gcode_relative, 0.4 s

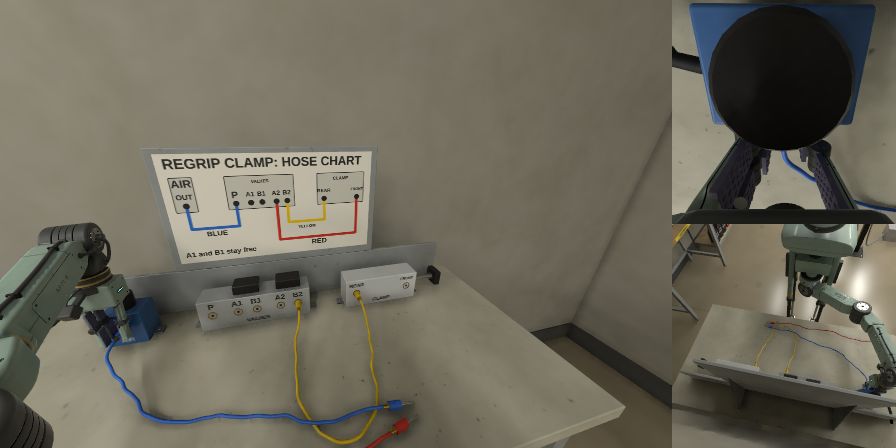R 769 394 61, 0 0 -100, 0 -100 0, 23. Base. Camera 246 -22 499, 91 -22 -36, -24 -97 0

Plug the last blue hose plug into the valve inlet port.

G91 G1 X-4.2 Y-1.2 Z7.9 A0.0 B0.0 C0.0 S43.6
